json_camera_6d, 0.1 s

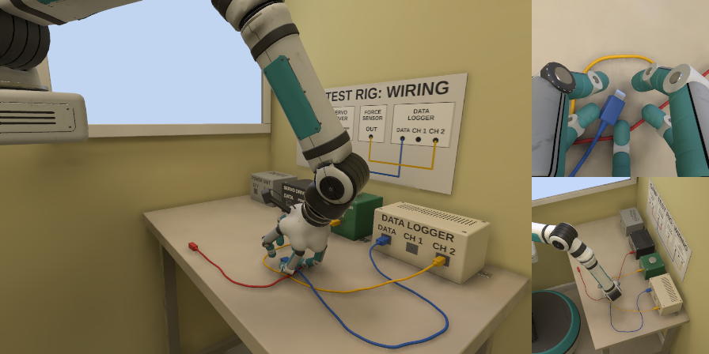R 46 169 631, -30 67 68, 95 14 28, 45, tips 0 -32 147, 30 -10 146, 18 25 147, -16 24 145, -27 -11 146. Camera 315, 1 -98 -20
{"arm": {"position": [0.046, 0.169, 0.631], "rotation": [-0.089, -0.732, 0.676, 0.949, 0.144, 0.280], "gripper": 0.045, "thumb": [0.000, -0.032, 0.147], "index": [0.030, -0.010, 0.146], "middle": [0.018, 0.025, 0.147], "ring": [-0.016, 0.024, 0.145], "little": [-0.027, -0.011, 0.146]}}

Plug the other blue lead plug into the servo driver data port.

{"arm": {"position": [0.045, 0.172, 0.633], "rotation": [-0.085, -0.736, 0.672, 0.948, 0.147, 0.281], "gripper": 0.043, "thumb": [0.000, -0.028, 0.147], "index": [0.027, -0.008, 0.146], "middle": [0.016, 0.022, 0.147], "ring": [-0.018, 0.023, 0.147], "little": [-0.028, -0.008, 0.147]}}
